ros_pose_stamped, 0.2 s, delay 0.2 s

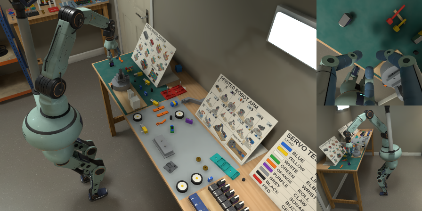R 431 292 979, 0 -2 -100, 20 -98 2, 30, tips 0 -24 147, 20 11 146, -20 12 147. Base. Camera -24 -1212 2008, 34 63 -70, 88 -48 -1
pose: {position: {x: 0.4313, y: 0.2922, z: 0.9786}, orientation: {x: 0.995, y: 0.102, z: 0.001, w: 0.009}}
gripper: {position: 0.0304}
thumb: {thumb_x: 0.0000, thumb_y: -0.0236, thumb_z: 0.1469}
index: {index_x: 0.0203, index_y: 0.0113, index_z: 0.1462}
middle: {middle_x: -0.0197, middle_y: 0.0117, middle_z: 0.1465}
base: {forward: 0.0000, left: 0.0000, turn_left: 0.000}

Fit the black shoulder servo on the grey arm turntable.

pose: {position: {x: 0.4393, y: 0.3704, z: 0.9365}, orientation: {x: 0.971, y: 0.238, z: -0.002, w: 0.002}}
gripper: {position: 0.0310}
thumb: {thumb_x: 0.0000, thumb_y: -0.0235, thumb_z: 0.1464}
index: {index_x: 0.0207, index_y: 0.0115, index_z: 0.1463}
middle: {middle_x: -0.0200, middle_y: 0.0121, middle_z: 0.1467}
